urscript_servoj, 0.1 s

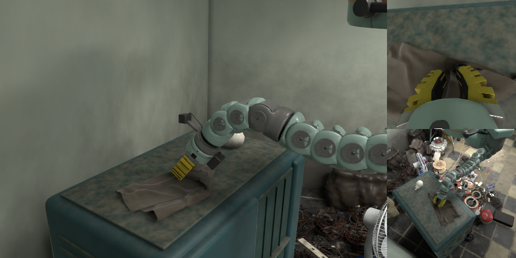R joints 90 23 -17 9 -8 -24 173, 515 -538 29, 36 -50 -79, -81 -58 -1, 22. Torso joints 605. Camera 867 180 427, -44 -83 -34, -88 47 0
servoj([1.5715, 0.3964, -0.2996, 0.1612, -0.1368, -0.4104, 3.0169])
rq_move(192)
set_torso([0.605])

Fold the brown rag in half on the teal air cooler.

servoj([1.5406, 0.3938, -0.2811, 0.1686, -0.1256, -0.4155, 3.0113])
rq_move(209)
